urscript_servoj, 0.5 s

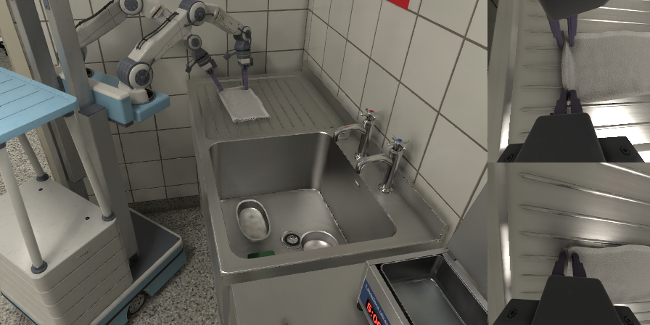R joints 14 53 72 -10 58 34, 787 -346 911, -8 -13 -99, -67 -73 15, 13. L joints -44 49 86 22 19 -16, 700 -262 914, 24 -41 -88, -67 -73 15, 7. Torso joints 717. Camera -614 -1267 1690, 67 45 -59, 56 -83 1
servoj([0.2387, 0.9194, 1.2596, -0.1759, 1.0156, 0.5943]) # right
rq_move(212) # right
servoj([-0.7666, 0.8477, 1.5047, 0.3863, 0.3335, -0.2726]) # left
rq_move(233) # left
set_torso([0.717])

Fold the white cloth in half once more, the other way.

servoj([0.2439, 0.9247, 1.2662, -0.1784, 1.0036, 0.5924]) # right
rq_move(242) # right
servoj([-0.7717, 0.8540, 1.5007, 0.3780, 0.3336, -0.2610]) # left
rq_move(237) # left
